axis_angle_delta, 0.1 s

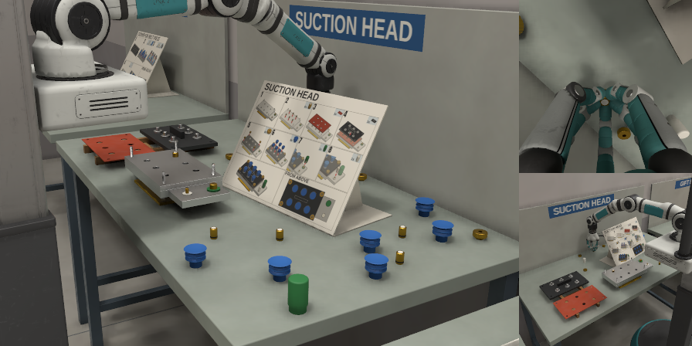R 763 123 47, 0 0 -100, 2 100 0, 11, tips 0 -14 146, 12 -4 147, 7 10 147, -8 11 146, -14 -5 146. Base. Camera -260 -1168 526, 51 80 -31, 84 -54 0

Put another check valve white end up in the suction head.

position: -1.7 3.2 2.5; rotation: -0.39 0.41 0.82 0.4; gripper: 0.0; thumb: 0.0 1.0 -0.5; index: -1.5 0.5 -0.9; middle: -0.9 -1.2 -0.9; ring: 0.9 -1.2 -0.9; little: 1.4 0.5 -0.8
base: 0.0 0.0 0.0
